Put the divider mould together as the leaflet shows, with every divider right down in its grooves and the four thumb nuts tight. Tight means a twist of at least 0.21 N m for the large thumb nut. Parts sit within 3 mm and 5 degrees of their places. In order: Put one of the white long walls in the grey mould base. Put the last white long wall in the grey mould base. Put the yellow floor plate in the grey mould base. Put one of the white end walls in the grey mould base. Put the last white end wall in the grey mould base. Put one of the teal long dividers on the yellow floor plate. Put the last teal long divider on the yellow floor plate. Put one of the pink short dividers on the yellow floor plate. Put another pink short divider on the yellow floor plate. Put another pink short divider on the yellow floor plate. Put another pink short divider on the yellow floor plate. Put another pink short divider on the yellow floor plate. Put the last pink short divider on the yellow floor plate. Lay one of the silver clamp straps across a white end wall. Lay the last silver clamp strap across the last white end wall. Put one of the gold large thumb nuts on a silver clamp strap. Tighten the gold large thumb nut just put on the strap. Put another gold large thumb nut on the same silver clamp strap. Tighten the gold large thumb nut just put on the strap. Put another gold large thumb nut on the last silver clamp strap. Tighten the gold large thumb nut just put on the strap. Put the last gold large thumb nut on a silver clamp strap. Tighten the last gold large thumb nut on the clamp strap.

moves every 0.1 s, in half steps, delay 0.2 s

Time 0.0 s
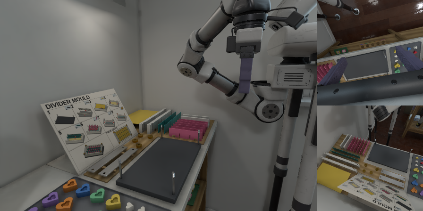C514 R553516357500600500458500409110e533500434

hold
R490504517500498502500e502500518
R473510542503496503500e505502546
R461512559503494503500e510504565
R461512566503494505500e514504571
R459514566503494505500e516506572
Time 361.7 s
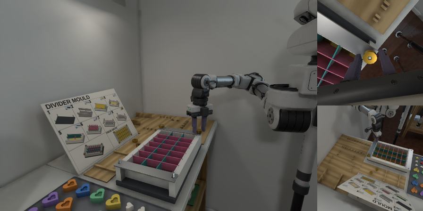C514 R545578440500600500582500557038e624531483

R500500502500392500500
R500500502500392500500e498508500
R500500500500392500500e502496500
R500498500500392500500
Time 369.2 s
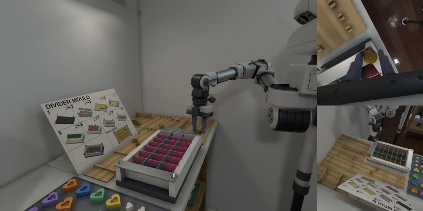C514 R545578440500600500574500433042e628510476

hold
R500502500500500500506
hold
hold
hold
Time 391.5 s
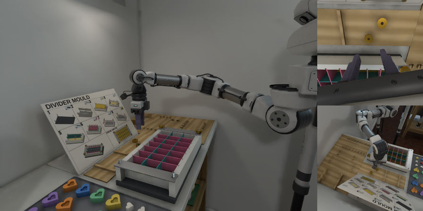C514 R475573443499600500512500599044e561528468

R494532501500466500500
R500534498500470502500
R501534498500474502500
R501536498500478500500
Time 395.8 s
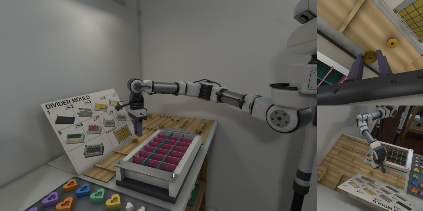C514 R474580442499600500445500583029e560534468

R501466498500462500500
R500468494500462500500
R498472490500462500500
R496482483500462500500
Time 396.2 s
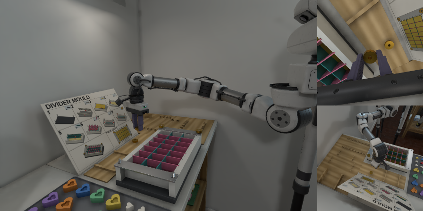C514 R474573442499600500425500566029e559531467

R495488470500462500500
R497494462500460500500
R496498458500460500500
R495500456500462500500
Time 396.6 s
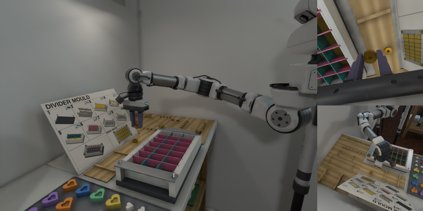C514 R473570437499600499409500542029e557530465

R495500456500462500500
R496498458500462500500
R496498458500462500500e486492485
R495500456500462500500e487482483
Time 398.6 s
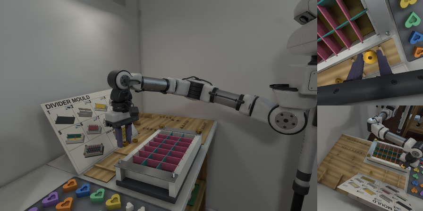C514 R467570391500600499445499416029e539529445

R496498460500468500500
R495500464500472500500
R494504468500476500500
R495506479500480500500
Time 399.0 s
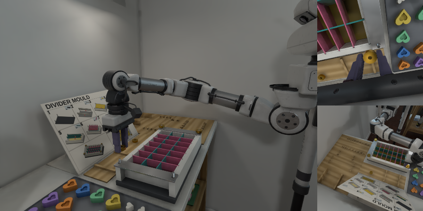C514 R466570383500600499465499406029e535529440

R496506484500484500500
R500504492500488500500
R501502496500490500500
R500504498500494500500
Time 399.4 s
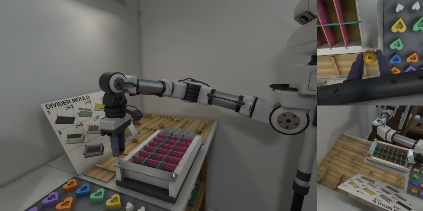C514 R466572380500600499474500403029e534530438

R500506498500496500500
R500508498
R500506500
R500504500
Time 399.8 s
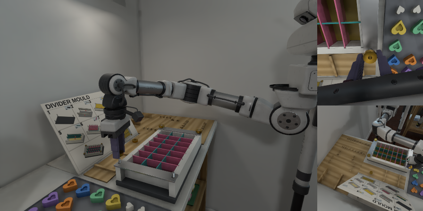C514 R466573380500600500478500403029e534531438

hold
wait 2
R500502500
R500504500
R500506500
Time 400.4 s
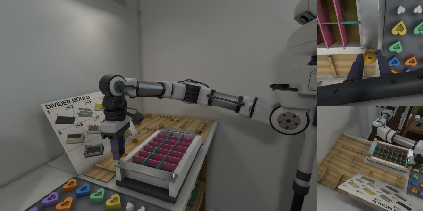C514 R466573380500600500478500403029e534531438

R500506500
R500506500
R500506500
R498508500
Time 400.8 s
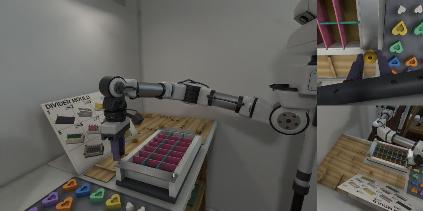C514 R466574380500600500478500403029e533532438

R498508500
R500508500
R500506502
R500506502
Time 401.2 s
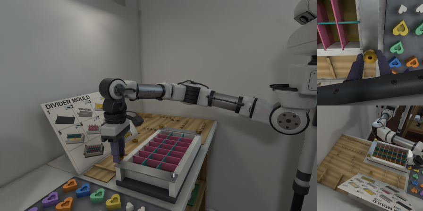C514 R466576380500600499478500403029e533533438

R500506500
hold
hold
hold
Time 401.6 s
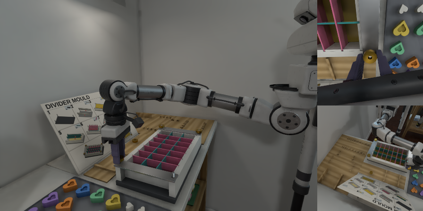C514 R466577380500600499478500403029e533533438

hold
R500500500500520500500
R500500500500546500500
R500500500500574500500
R500500500500592500500
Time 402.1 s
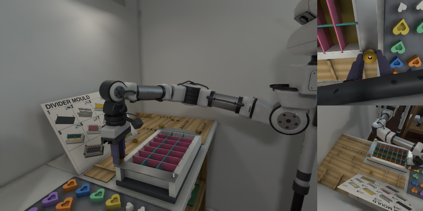C514 R466577380500600499463500407029e534533438

R500500500500602500500
R502500500500606500500
R502500500500608500500
R500500500500608500500
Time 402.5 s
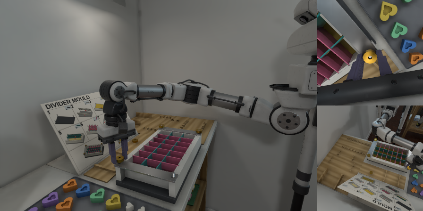C514 R466577380500600499412499452029e534531438

R500500500500608500500
R500500498500608500500
R498500499500608500500
R498500500500608500500
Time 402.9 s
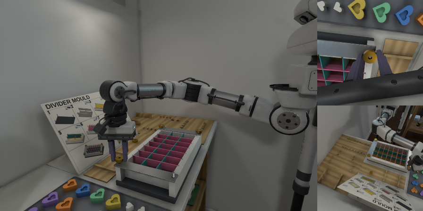C514 R465577380499600500404500527029e534529438

R498500500500608500500
R498500500500608500500
R500500500498608500500e502494501
R500500500500608502500
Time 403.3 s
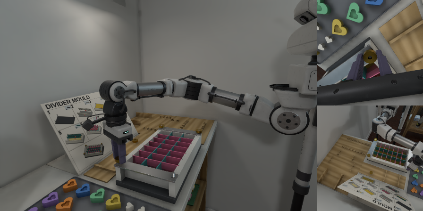C514 R465577380500600500449500586029e535526438

R500500500500608500500
R500500500500608500500
R500500500500608500500
R500500500500608500500
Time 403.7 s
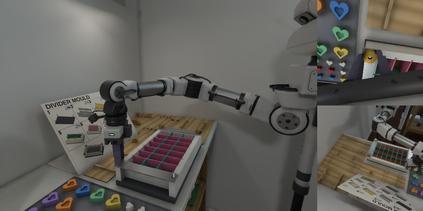C514 R466578380500600500523500597029e535524438

R500500500500608500500
R500500500500608500500
R500500500500608500500
R500500500500608500500
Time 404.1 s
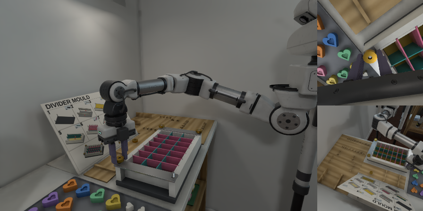C514 R466578380500600501584500554029e536520437

R500500500500608500500
R500500500500604500500
R500500500500584500500
R500502498500562500515e500496500
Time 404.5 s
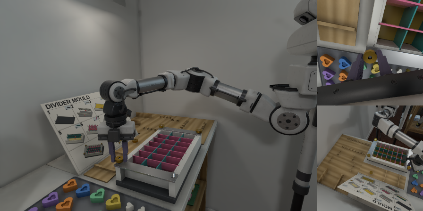C514 R466578380500600500598500481029e537516436

R500502498500534500509
hold
R500502500500502500500
hold
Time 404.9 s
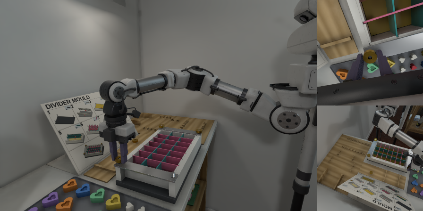C514 R466578380500600500588500453044e537516435

R500498500
hold
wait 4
R500500500500478500500
R500502500500454500500
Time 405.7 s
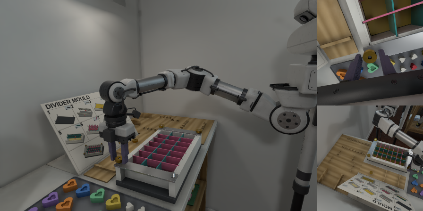C514 R466578380500600500588500453038e537516435

R500502502500428500500
R500500502500408500500
R500500500500396500500
R500500500500394500500
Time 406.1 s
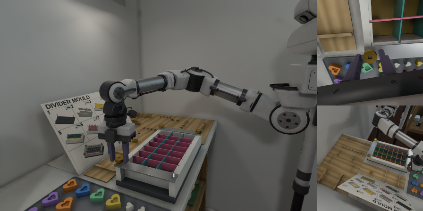C514 R466578380500600500599500489038e536518436

R500500500500392500500
R500500500500392500500
R500500500500392500500
R500500500500392500500
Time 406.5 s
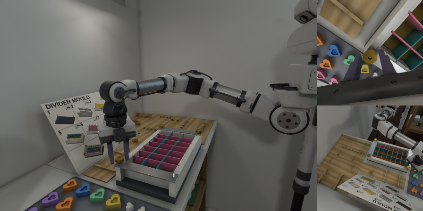C514 R466578380500600500580500561038e536522437

R500502500500392500500
R500500500500392502500
R500500500500392502500
R500500500500392500500
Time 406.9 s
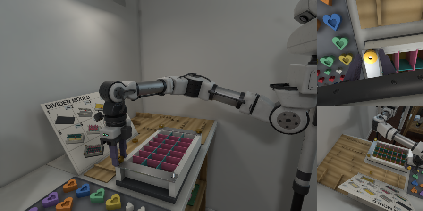C514 R465578380499600500505500600038e535525438

R500500500500392500500
R502500500500392500500
R502500500500392500500
R500498500500392500500
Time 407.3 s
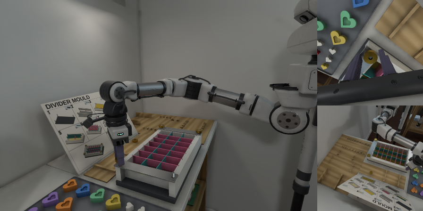C514 R466578380499600500434500575038e535527438

R498498500500392500500
R499500502500394500500
R499500502500394500500
R498500500500392500500
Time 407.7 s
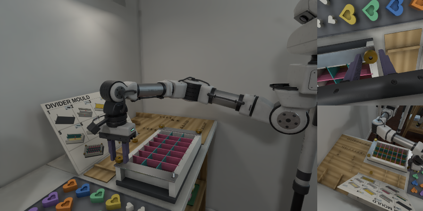C514 R466578380499600499402500518038e534529438

R500500500500392500500
R500500500500392500500
R500500500500392502500
R500500500500392502500
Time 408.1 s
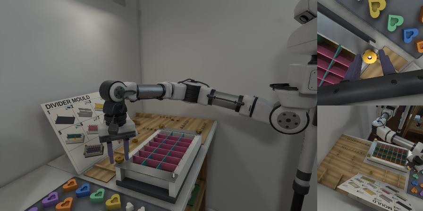C514 R466578380500600499417499445038e534531438

R502500500502392500500
R500500500502392500500
R500500498500394500500e498514499
R500500500500398500500
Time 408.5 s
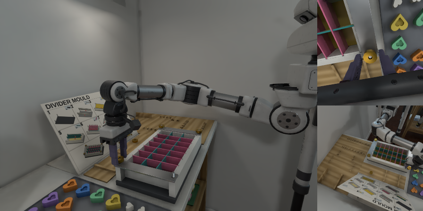C514 R466578380500600500488500401038e534532438

R500500500500416500500
R500500500500438500500
R500500500500466500500
hold
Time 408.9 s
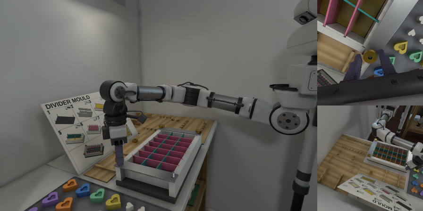C514 R466577380500600500543499410038e533534438

R500500500500498500500
R500500500500500500494
hold
hold
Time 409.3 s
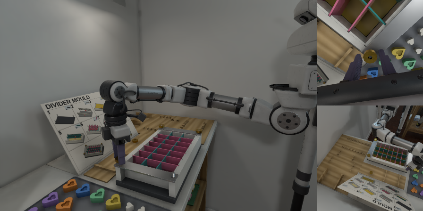C514 R466577380500600500552500414038e533534438

R500500500500500500494
hold
R500500500500500500494
hold
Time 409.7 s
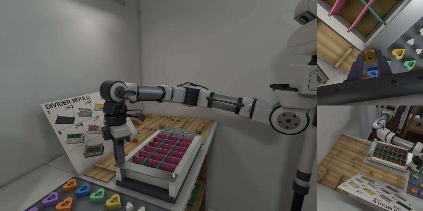C514 R466577380500600500552500414029e533534438

hold
R500500500500504500500
R500500500500522500500
R500500500500544500500
R500500500500570500500
